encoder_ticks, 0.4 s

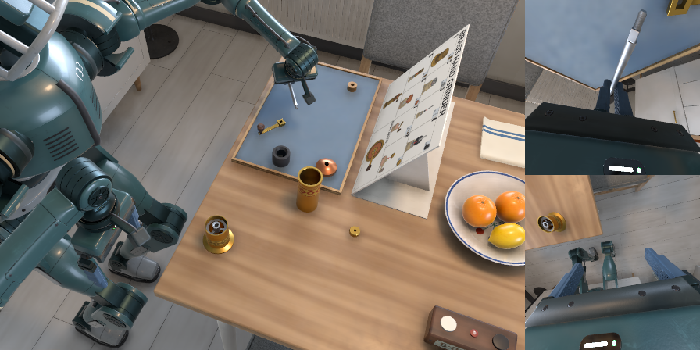R joints 107 59 -78 123 -67 107 -112, 340 -230 1020, 0 0 -100, 0 -100 0, 110. L joints 94 59 -111 84 75 -101 -34, 440 483 825, -28 48 -83, -87 -50 0, 9. Torso joints 303. Base. Camera 727 -552 1843, -20 56 -81, 94 33 0
3268,2724,1158,3446,1281,3265,771,110,3122,2714,782,3005,2902,902,1657,9,303,0,0,2048

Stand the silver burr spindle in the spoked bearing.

3267,2725,1158,3446,1281,3265,771,110,3128,2717,785,3007,2902,893,1654,0,303,0,0,2048
